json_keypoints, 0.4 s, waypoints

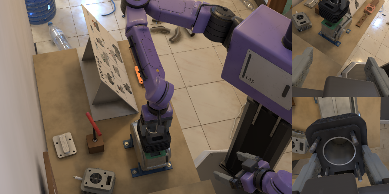R 402 -226 263, 1 0 -100, -83 55 -1, 74. L 396 63 354, -10 -80 -59, -99 13 0, 94. Base. Camera 1100 268 1592, -47 -37 -80, -66 75 5
{"right": {"points": [400.5, -226.1, 383.2, 441.1, -252.2, 263.7, 363.1, -200.3, 262.6]}, "left": {"points": [408.1, 158.9, 425.1, 339.1, 70.3, 354.1, 452.1, 55.5, 354.2]}, "base": [0.0, 0.0, 0.000]}

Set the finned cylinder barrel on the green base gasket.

{"right": {"points": [399.6, -225.6, 375.1, 435.1, -248.9, 255.4, 365.7, -202.5, 254.9]}, "left": {"points": [406.9, 159.3, 425.4, 338.0, 70.6, 354.5, 451.0, 55.9, 354.7]}}
